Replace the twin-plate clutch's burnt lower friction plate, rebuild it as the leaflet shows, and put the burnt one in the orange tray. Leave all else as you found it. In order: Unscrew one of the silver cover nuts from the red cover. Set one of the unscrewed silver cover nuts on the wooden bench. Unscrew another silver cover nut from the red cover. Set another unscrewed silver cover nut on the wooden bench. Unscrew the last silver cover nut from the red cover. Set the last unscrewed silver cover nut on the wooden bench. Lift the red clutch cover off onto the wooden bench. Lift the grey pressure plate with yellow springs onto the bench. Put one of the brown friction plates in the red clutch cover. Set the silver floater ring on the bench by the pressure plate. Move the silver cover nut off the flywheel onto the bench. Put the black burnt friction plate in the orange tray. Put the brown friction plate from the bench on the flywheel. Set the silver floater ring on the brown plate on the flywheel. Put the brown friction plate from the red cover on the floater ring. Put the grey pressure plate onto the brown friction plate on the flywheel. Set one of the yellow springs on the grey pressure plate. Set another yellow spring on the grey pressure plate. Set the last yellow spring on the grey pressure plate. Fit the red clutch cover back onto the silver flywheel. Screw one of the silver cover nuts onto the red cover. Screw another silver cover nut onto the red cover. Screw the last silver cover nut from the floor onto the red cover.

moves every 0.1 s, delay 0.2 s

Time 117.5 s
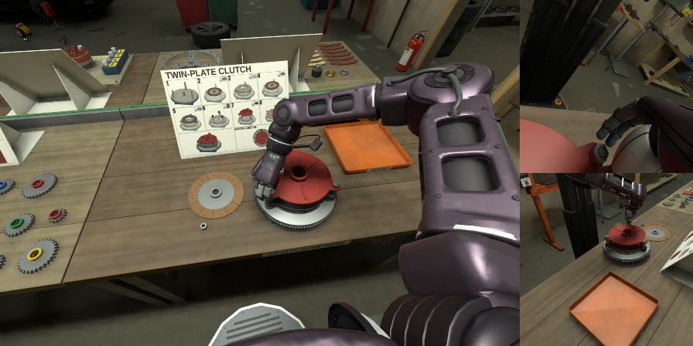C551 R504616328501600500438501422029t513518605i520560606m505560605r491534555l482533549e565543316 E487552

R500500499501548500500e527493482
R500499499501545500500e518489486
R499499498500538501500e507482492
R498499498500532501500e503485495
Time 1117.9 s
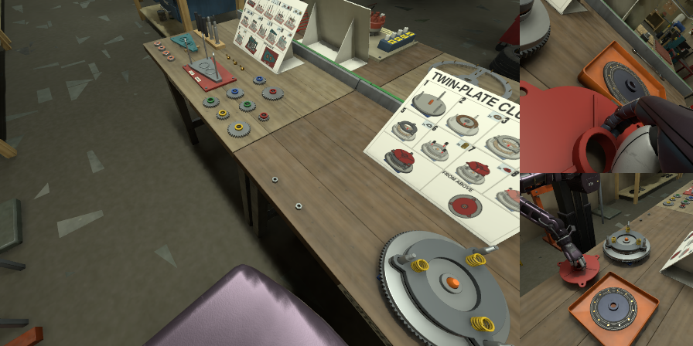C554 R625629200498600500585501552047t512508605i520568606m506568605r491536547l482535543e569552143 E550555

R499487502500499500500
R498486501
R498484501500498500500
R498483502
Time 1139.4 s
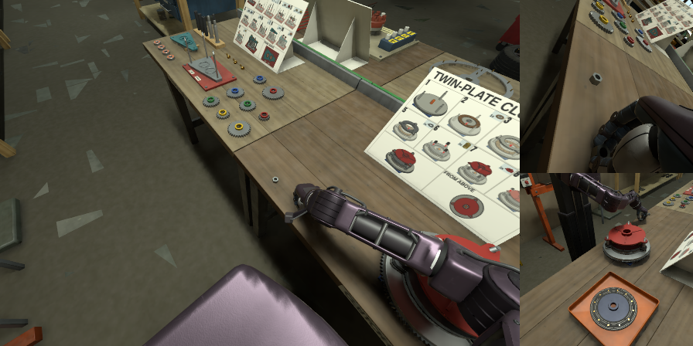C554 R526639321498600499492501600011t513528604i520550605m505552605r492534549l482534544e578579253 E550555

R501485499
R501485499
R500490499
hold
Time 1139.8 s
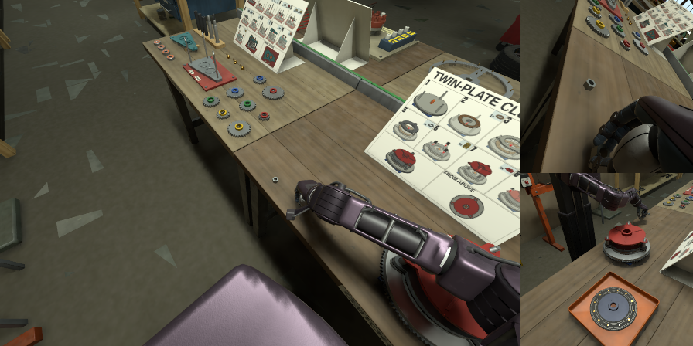C554 R526634321498600499492501600011t513528604i520550605m505552605r492535548l482535543e579576253 E550555

hold
hold
R501492499e503492501
R503485499e506486500
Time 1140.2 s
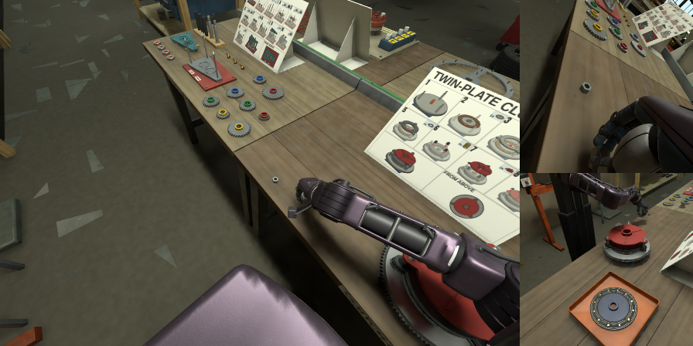C554 R527631320498600499492501600011t513528604i520550605m505552605r492535547l482535543e580574253 E550555

R505480498500499500500
R506479497500498500500
R508480496500497500500
R511481495500497500500
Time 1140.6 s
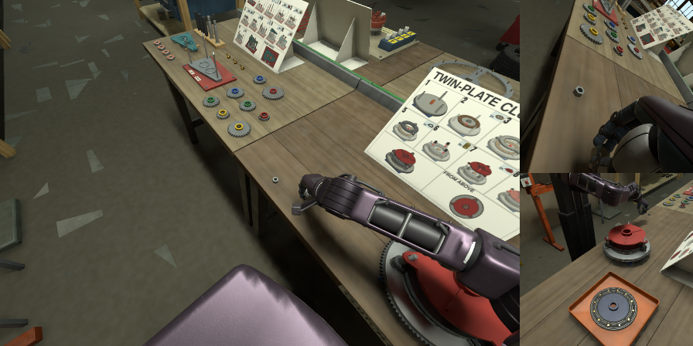C554 R529624320498600499490501600011t513528604i520550605m505552605r492535547l482535543e583569253 E550555

R514483494500496500500
R517484494500496500500
R519486494500496500500
R520489493500495500500
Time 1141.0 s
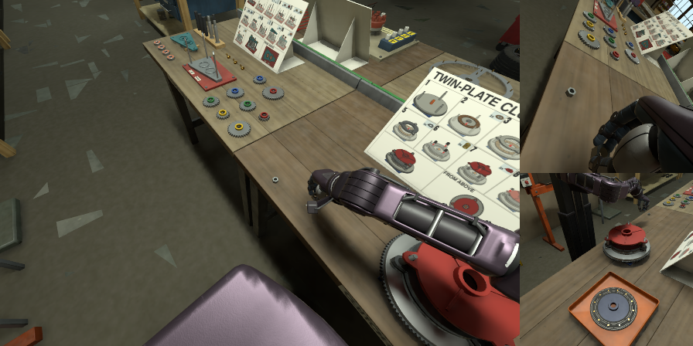C554 R535617317498600499485500599011t513528604i520549605m505552605r492535547l482535543e588563248 E550555

R521492492500494500500
R522493492500494500500e512487482
R523493492500494500500e512485481
R523493492500494500500e511486481
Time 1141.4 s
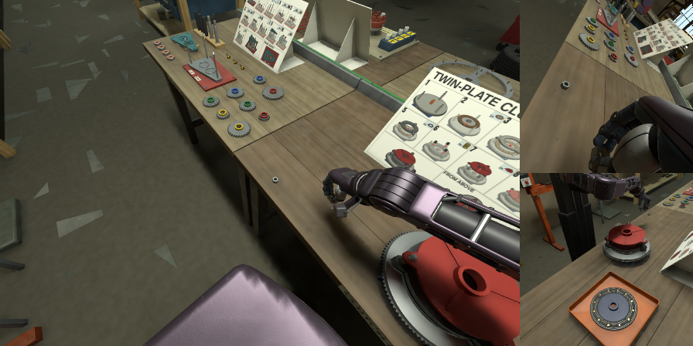C554 R544613314498600499477500597011t513528604i520549605m505552605r492535547l482535543e593558241 E550555

R522493491500493500500e510487481
R521493491500493500500
R522494491500493500500
R522494491500492500500
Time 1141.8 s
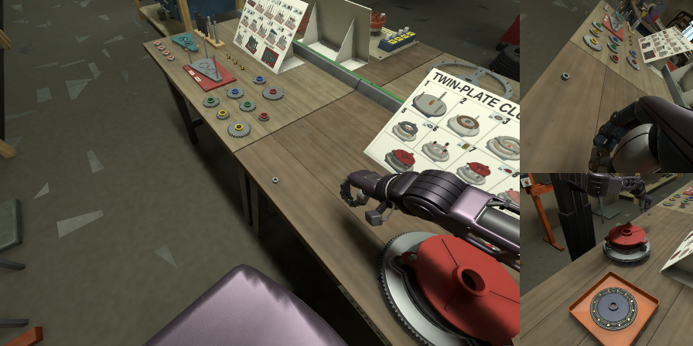C554 R553611310498600500468500595010t513528604i520549605m505552605r492535547l482535543e597553233 E550555

R523494492500492500500
R523494492500492500500
R523494492499492500500
R523494491499492499500
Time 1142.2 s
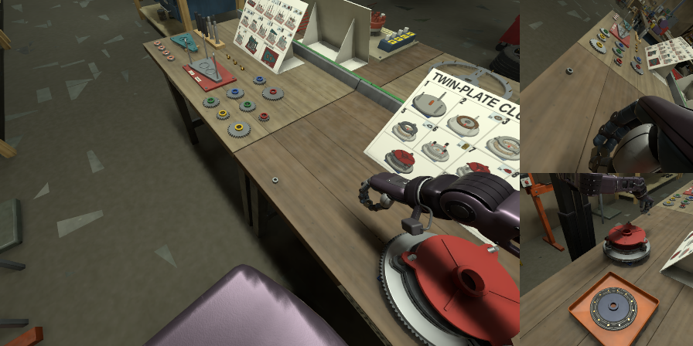C554 R563609307498600500458499591010t513528604i520549605m505552605r492535547l482535543e599551226 E550555

R523494491500492499500
R523494492500492500500
R523493492500492500500
R522493491500492500500
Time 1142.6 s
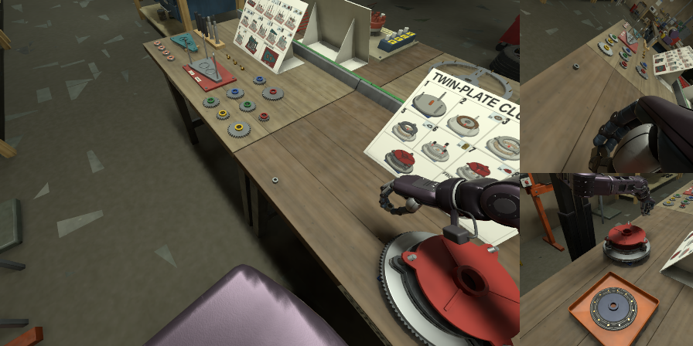C554 R573606303498600499448500585010t513528604i520549605m505552605r492535547l482535543e601551221 E550555

R522493490500493500500
R522494490500493500500
R523495490500493499500
R523496490500494499500
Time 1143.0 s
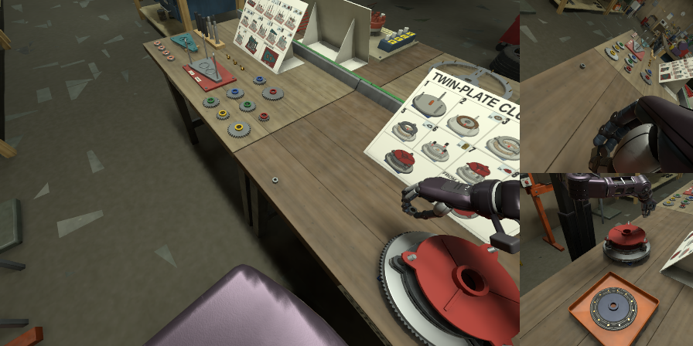C554 R582604299498600499440499580010t513528604i520549605m505552605r492535547l482535543e601552217 E550555

R524496490500494500500
R524497490499494500500e500499497
R523498490499495500500e501498498
R522500490500496499500e501499498
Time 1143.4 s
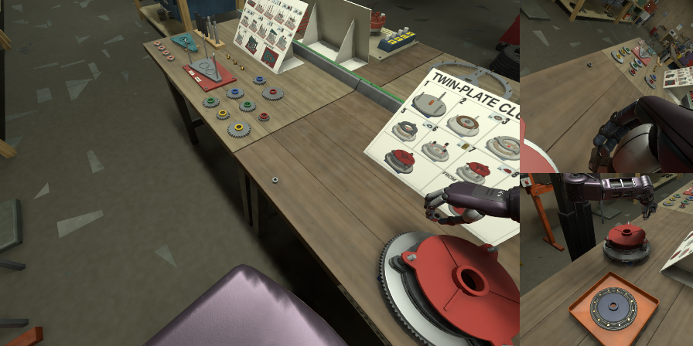C554 R593603295498600499432499573010t513528604i520549605m505552605r492535547l482535543e601554214 E550555

R521500489500496499500
R522498489500497500500
R521500489500497500500
R521501490
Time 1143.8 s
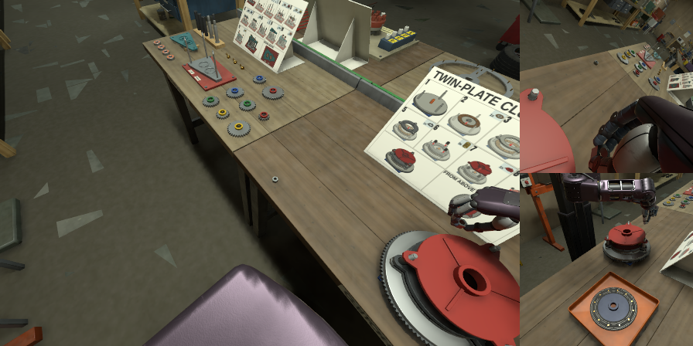C554 R602601290498600499428499570010t513528604i520549605m505553605r492535547l482535543e602553213 E550555

R520501490
R519500490499499499500e500496501
R518499491e500492503
R517499492e500494503
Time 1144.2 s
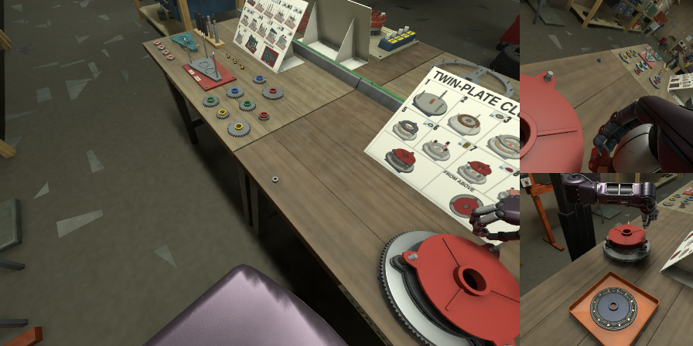C554 R611602285498600499427499568010t513528604i520549605m505553605r492535547l482535543e602553213 E550555

R515502493500500500500e500496503
R513504493e500497503
R511505495e499499503
R508507496
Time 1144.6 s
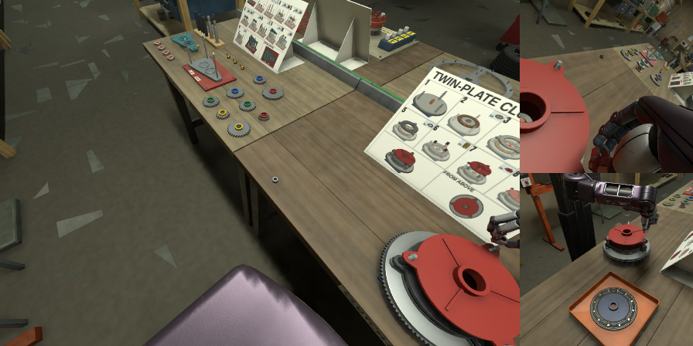C554 R618602283498600499426499568010t513528604i520549605m505553605r492535547l482535543e602551214 E550555

R505509497
R504508498
hold
hold
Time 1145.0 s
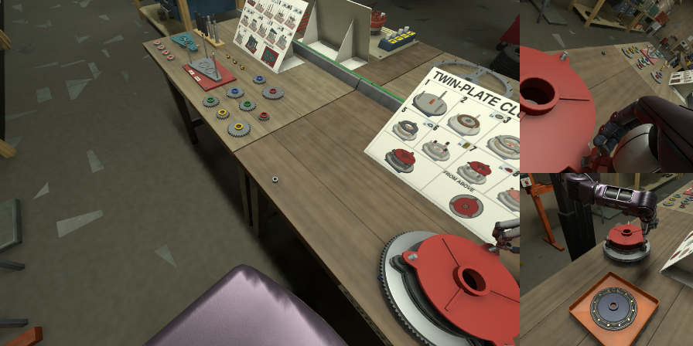C554 R622606281498600499426500568010t513528604i520549605m505553605r492535547l482535543e601553216 E550555

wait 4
R498499500
hold
hold
hold
R498500500
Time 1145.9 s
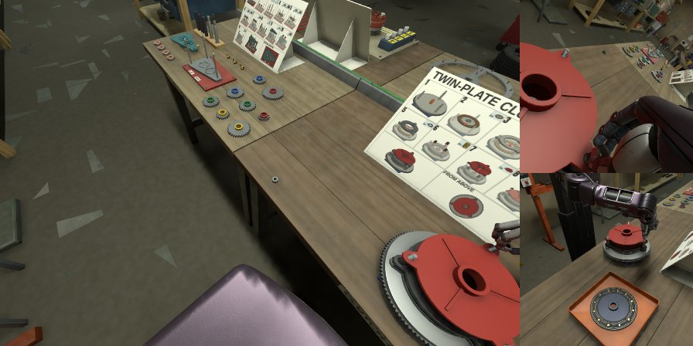C554 R622607281499600499426500568010t513528604i520549605m505553605r492535547l482535543e601553216 E550555

R497501500
R497502500
R497502501
hold
R498500501
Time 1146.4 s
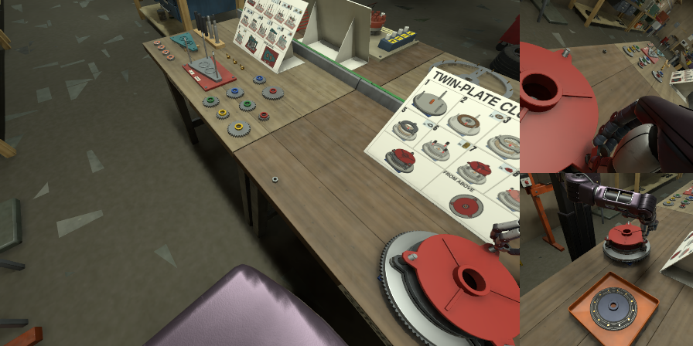C554 R621607281499600499426500568010t513528604i520549605m505553605r492535547l482535543e601553216 E550555

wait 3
R499500500
R499501500
hold
R499501500
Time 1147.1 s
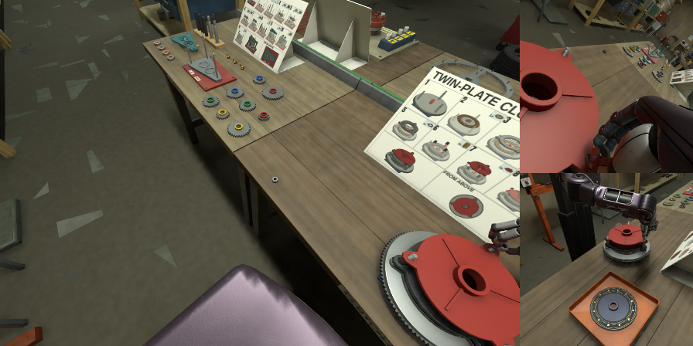C554 R621608281499600499426500568010t513528604i520549605m505553605r492535547l482535543e601554216 E550555

R499501500
R498502500
hold
hold
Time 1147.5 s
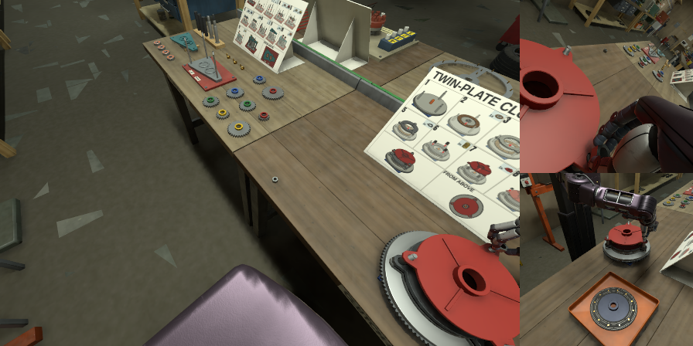C554 R621609281499600499426500568010t513528604i520549605m505553605r492535547l482535543e601554216 E550555

hold
R499500500
R499501500
R498503500
R498503500
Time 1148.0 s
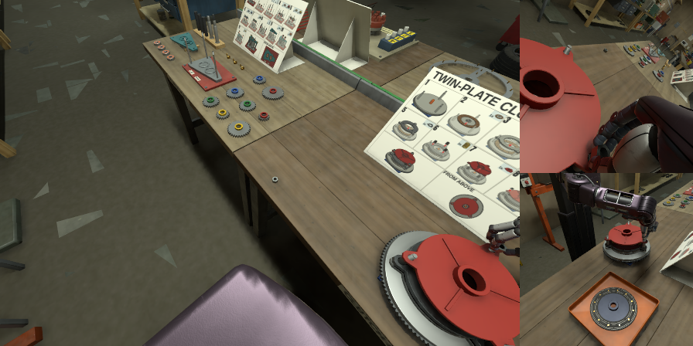C554 R621609281499600499426500568010t513528604i520549605m505553605r492535547l482535543e601554216 E550555

R498503500
hold
hold
R498500500t499508497i499498499r499501499
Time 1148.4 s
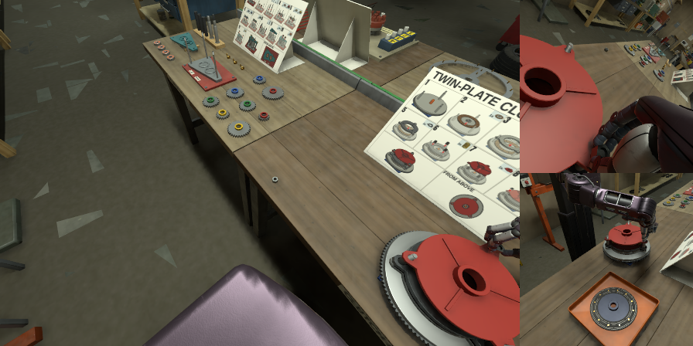C554 R621611281499600499426500568010t513528604i520549605m505552605r492535547l482535543e601555216 E550555

hold
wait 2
R498500500500518500500
R498500500500535499500e504491462
R498499500500544499500t500510497e503486459
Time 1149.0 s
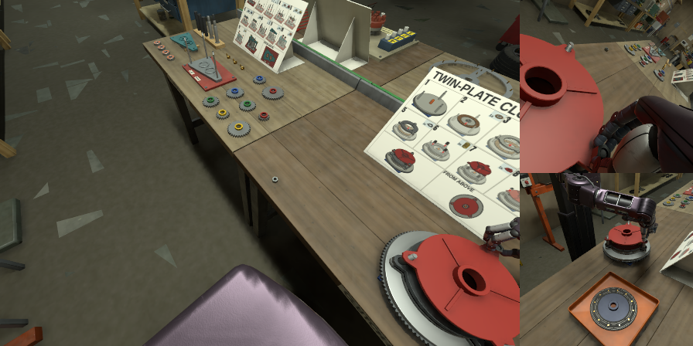C554 R621611281498600499432500573011t512528604i519549605m505552604r491536547l482535543e601555213 E550555

R499499501500544500500t501511497m500494498e501484468
R499499501500543500500i500497499m500493497
R499500501500541500500t502512496
R499500501500539500500m499492497
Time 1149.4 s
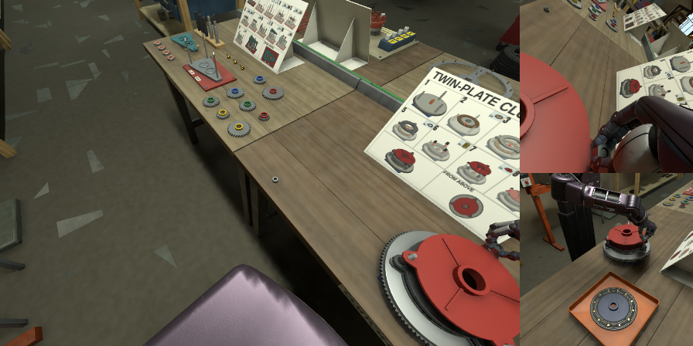C554 R621611281499600499480501598010t512529604i520549605m505553605r491536547l482535543e602550203 E550555

R498499501500537500500i499496499e499480499
R498500501500537500500e500497499
R499500501500540500500e501508503
R500499502500544500500
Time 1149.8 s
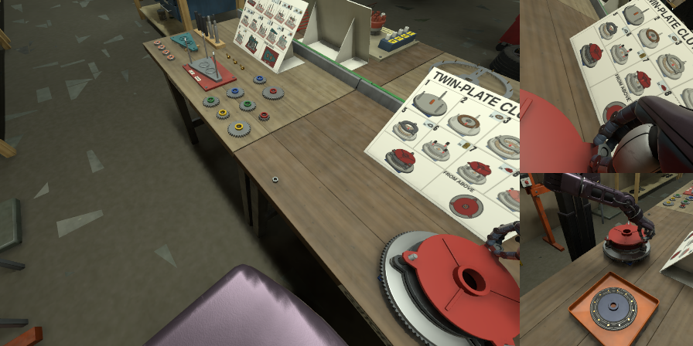C554 R621611281498600499533501594009t513529604i520549605m505553605r491536547l482535543e602542199 E550555

R500500502500545499500
R500500502500545499500e500502525
R500500502499545500500e499498532
R500500501499545500500e497490539
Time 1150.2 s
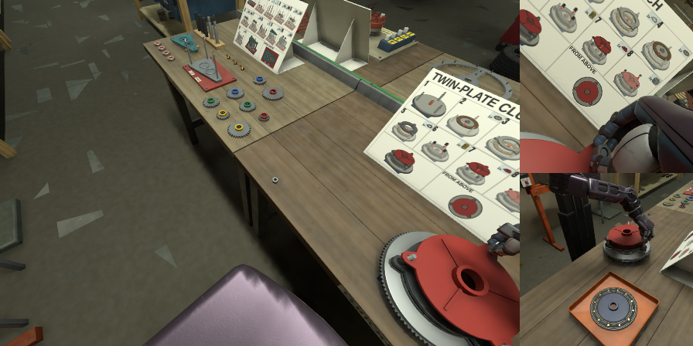C554 R621611282498600501585501553009t513529604i520549605m504553605r491536547l482535543e602544205 E550555

R500501501499545500500e493480545
R500500500499544500500e488474549
R500500500499545500500e484476550
R501500500499545500500e481481549
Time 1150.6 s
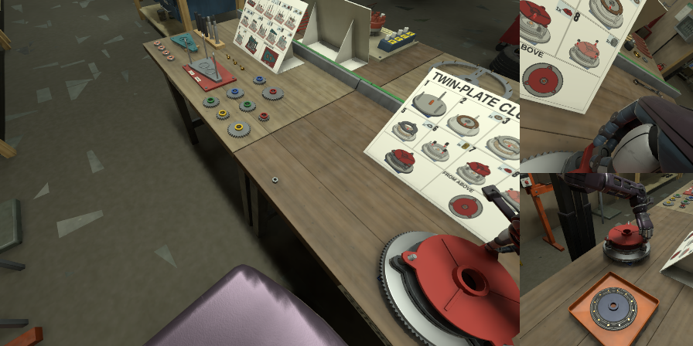C554 R621611282499600501600501500009t513529604i520549605m504552604r491536547l482535543e601541217 E550555

R501500500499545499500t499511496e479488547
R501500500499538499500e481495537
R500500500499521500500e489498521
R499500500500507500500
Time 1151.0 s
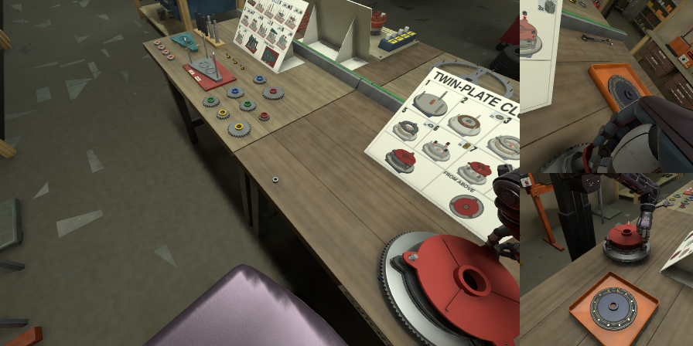C554 R622611282500600501581501441009t513529604i520548605m504552604r491536547l482535543e594532236 E550555

hold
hold
Rt501510497i500499500m500494498
Rt500504499m500498499
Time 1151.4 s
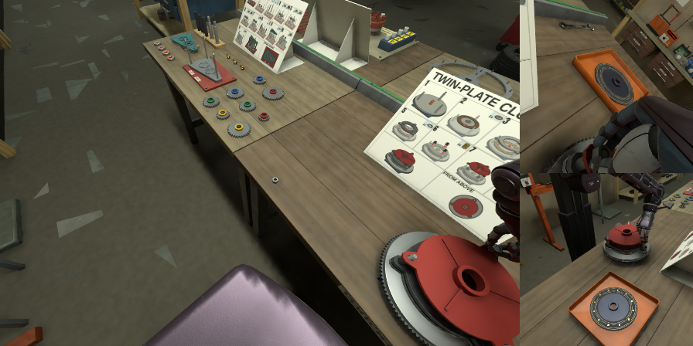C554 R622612282500600501573501432010t512528604i520548605m504553605r491536547l482535543e591532242 E550555

Rt500499500i500501500m500501500
Rt500497500i500503500m500503500
R499500500t500495500i500505500m500504500
Rt500493500i500509500m500507500r500499503l500499503
Ri500508500m501504500
Rr500498506l500498505
Rl500500503
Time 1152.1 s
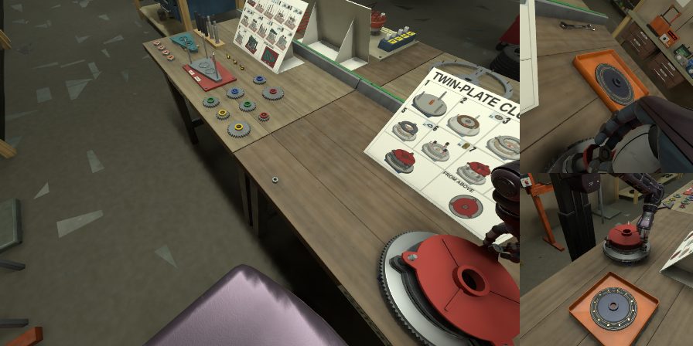C554 R622612282500600501573501432020t512523604i520554605m504557605r491536547l482535543e591532242 E550555

Rr500500503l500500502
Rr500500502l501500501
Rl500500501
Rr500500502l500500501
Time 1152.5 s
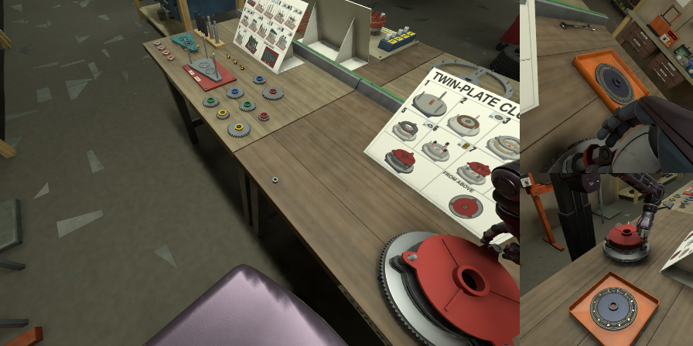C554 R622612282500600501573501432027t512519604i520559605m505559605r491534554l482533548e591532242 E550555

Rl500500501
R498499500500492500500
R499499500500472500500
R499499499500454500500
R498499498500446501500e517495455
R496499498501444501500e522513442
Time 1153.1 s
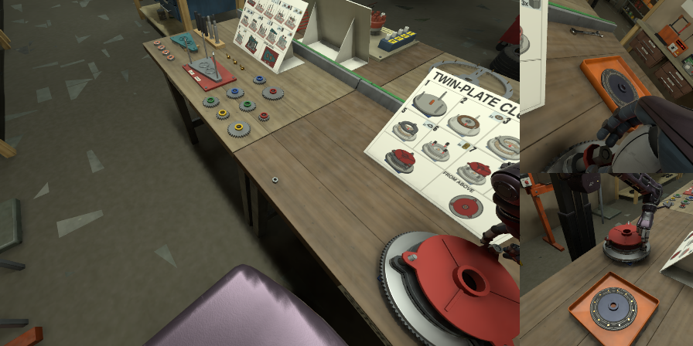C554 R622612282499600500583501445027t512519604i520559605m505559605r491534555l482533549e592531239 E550555

R497499499501444501500e522527435
R499499500502445500500e516530438
R500499500502445500500e508521448
R499499499501447500500
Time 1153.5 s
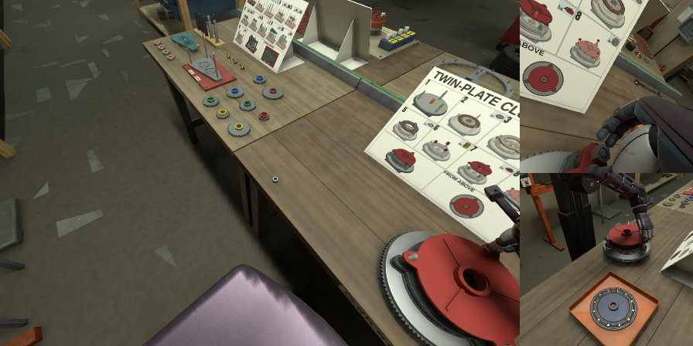C554 R621611282498600499596502529027t512519604i520559605m505559605r491534555l482533549e601536212 E550555

R499498499501455500500
R500499499501463500500
R500499500501465500500
R500499500501467500500
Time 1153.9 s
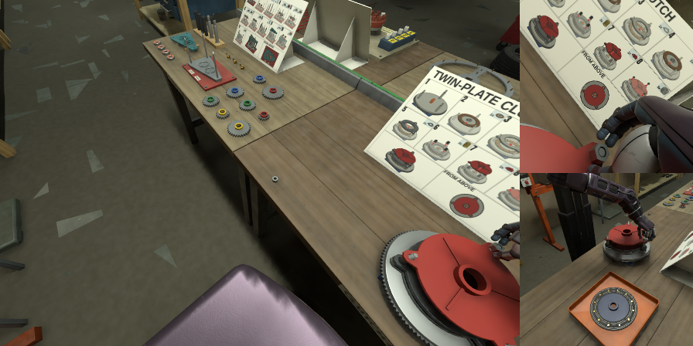C554 R621610282498600499555502583027t512519604i520559605m505559605r491534555l482533549e601537202 E550555

R500499500501468500500
R499499500501467500500
R498499499500462500500
R498500499500455500500
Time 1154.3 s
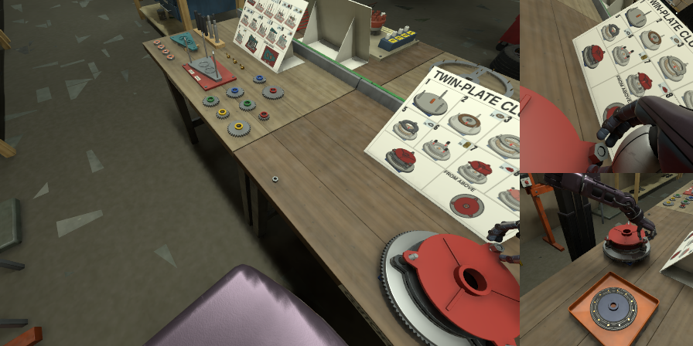C554 R622610281498600499518501598027t512519604i520559605m505559605r491534555l482533549e602540200 E550555

R497500500501449501500
R498499501501446501500e497516544
R497499501501457500500
R497499501501477500500
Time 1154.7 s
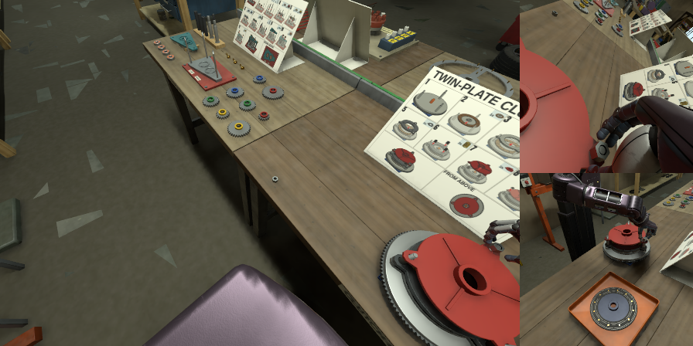C554 R622610281498600499458501591027t512519604i520559605m505559605r491534555l482533549e602552206 E550555

R498500499
hold
hold
Rt501505501i500496501m500495501l501499501
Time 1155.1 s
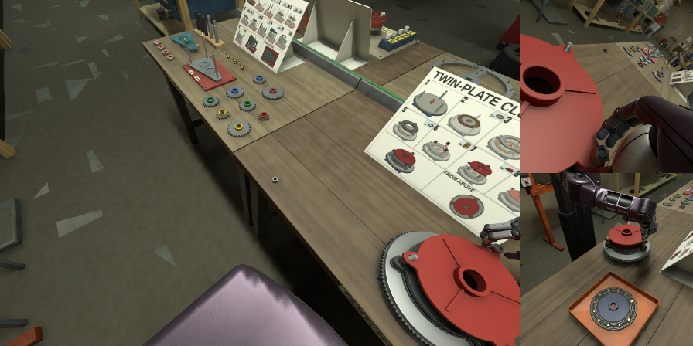C554 R621611281498600500426499568027t512519604i520559605m505559605r491534555l482533549e601554216 E550555

Rt501501500i500501500m500500501
Rt501506499i500498499m500497499r500500499l501500500
Rt500504500i500495500m500494500r500499500
Ri500497501m500495500
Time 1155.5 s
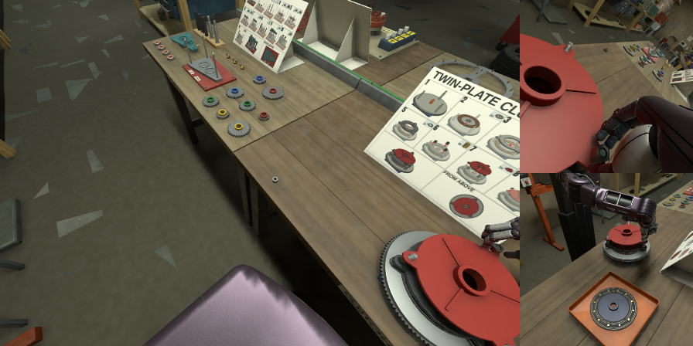C554 R621611281498600499426499568023t512522604i520557605m505557606r491534555l482533550e601554217 E550555

Rt500502501i500497501m500496501
Ri500497500m500499500
Rt500504499i500497499m500497499r500501499
Rt501509497i499496498m500495497r500500498l500500498
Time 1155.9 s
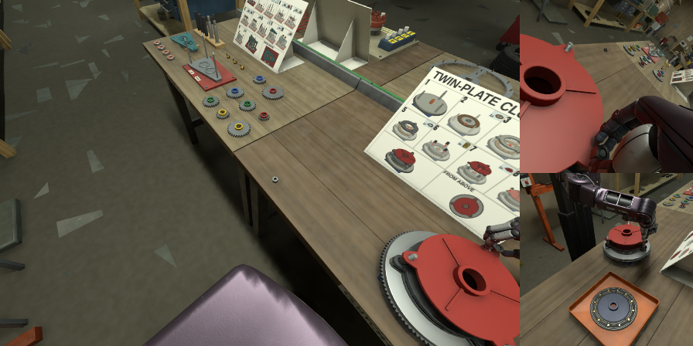C554 R621611281498600499426499568016t513526605i520554606m505553606r491533556l483533550e601554217 E550555

Rt501512496i499495498m500493497r500500497
Rl500500498
Ri499495499m499492497r500500498l500500498
Rt500506498i500498500m499493498r500500498
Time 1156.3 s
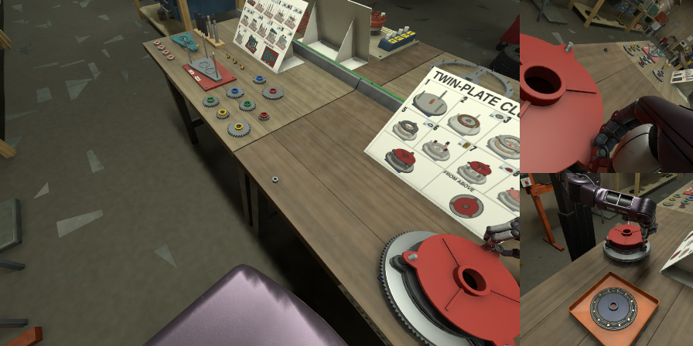C554 R621611281498600499426499568011t513528604i519551604m506552605r491533554l482533548e601554217 E550555

Rr500500498l501500498
Rt500507498m500494498r500500498
Rr500500498l500501498
R499499500499510499500
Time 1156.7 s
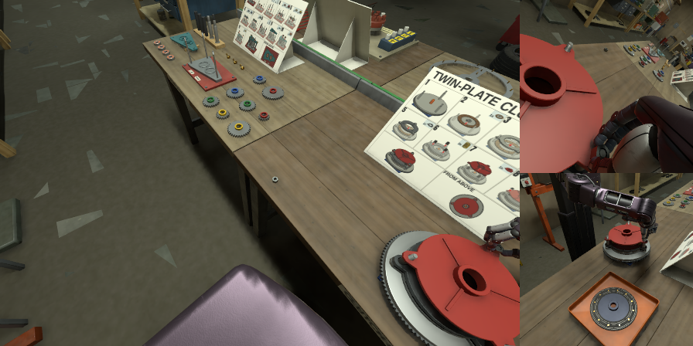C554 R621611281498600499426499568011t513527604i520550605m505552606r492533551l482533546e601554217 E550555

R499499500499526499500r500501498
R499499500500539499500e504489462
R499500500500544500500t500509497i499497499l500501499e502484465
R499500500500544500500t500510497m499493497r500501499
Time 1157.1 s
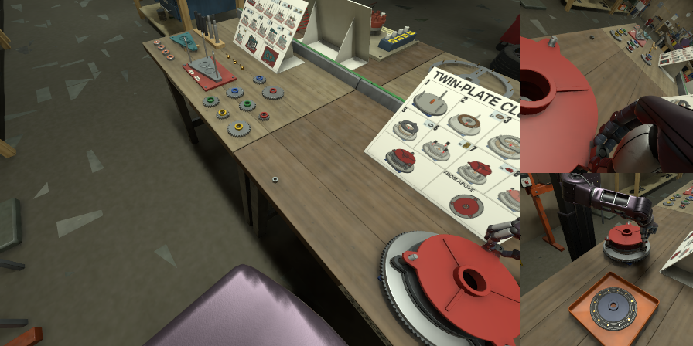C554 R621611281499600498444501583011t513527604i520550605m506552606r492534549l482534544e602553212 E550555

R499500500500542500500t500511497i499496499m499492497
R499500500500540499500r500501499
R499500500500536500500r500501499
R498500500500533500500i499495498e498481502
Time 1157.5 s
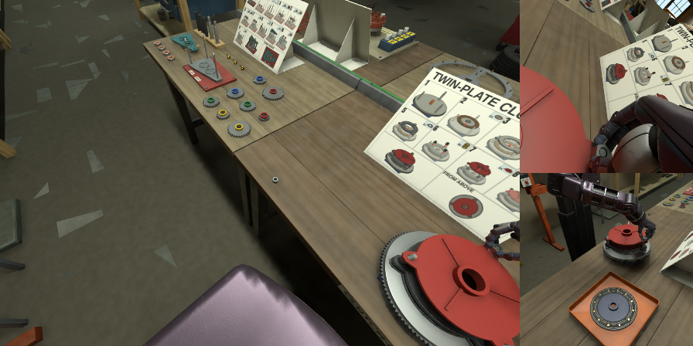C554 R621611281498600499501501600010t513528604i519550605m505552606r492535548l482535543e602546200 E550555

R498500500500534500500e500499499
R499500500500539500500
R500500500500543500500
R500500501500545499500
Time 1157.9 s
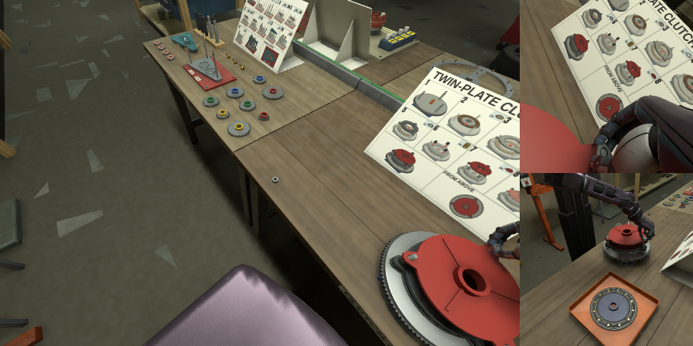C554 R621612281498600500555502584010t513529604i519550605m505552606r492536547l482535543e602540200 E550555

R499500501499545499500e500504526
R499500500499545500500t499510497e498497532
R499500500500544500500e496494537
R499500500499544500500e493487542
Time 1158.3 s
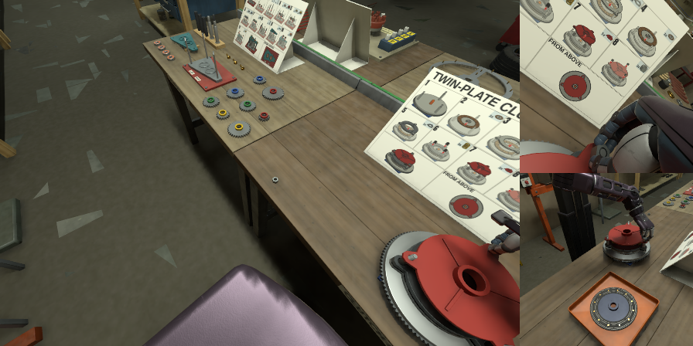C554 R621611282498600500594502535010t514528604i519550605m505552606r492536547l482535543e602541210 E550555

R499500499499544500500e488480547
R499500499499545499500t498509497i500497499m500493497e483478550
R499500499499544499500t498507497m500494497e480482548
R500500499499544500500i500498499e478487546
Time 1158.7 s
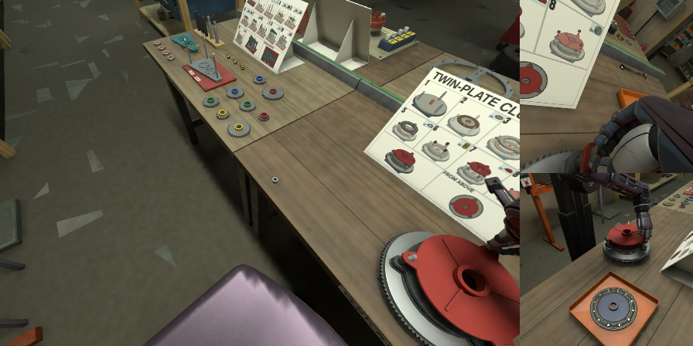C554 R621611282498600501598502481010t513528604i519550604m505552606r492536547l482535543e599536223 E550555

R499499499500535500500t498509497e482493535
R498499500500518500500t498511497i499498500m500494498e490498518
R498499500500505500500
Ri499497499m500493497
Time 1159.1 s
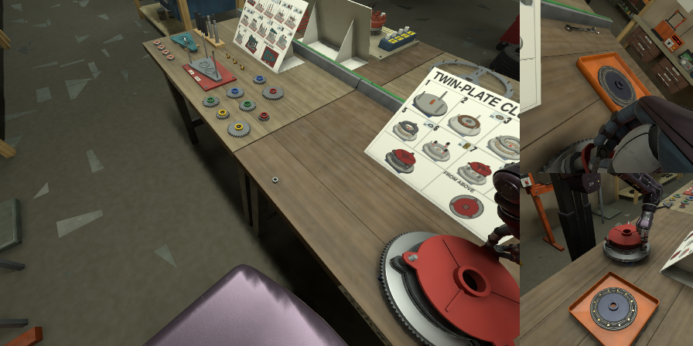C554 R622611281499600501573501432011t513528604i520549604m505552605r492536547l482535543e591531241 E550555

hold
Rt499508498m500494498
R498499499t500503499i500499500m500498499
Rt500499500i500501500m500501500
Rt500497500i500504500m500503500
Rt499495500i500506500m500505500
Rt500493500i500509501m500507500r500500503l500498502
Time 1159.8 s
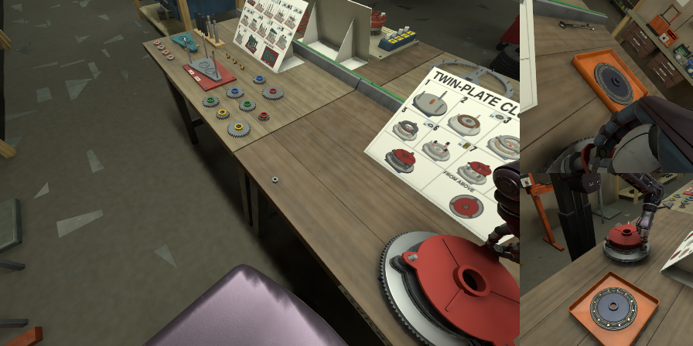C554 R622611282499600501573501432012t513526604i520550605m505552605r492536547l482535543e590530242 E550555

Rm500505500r500499503l500499502
Rt500497500r500500504l500499505
Ri500501500r500500503
Rr500500503
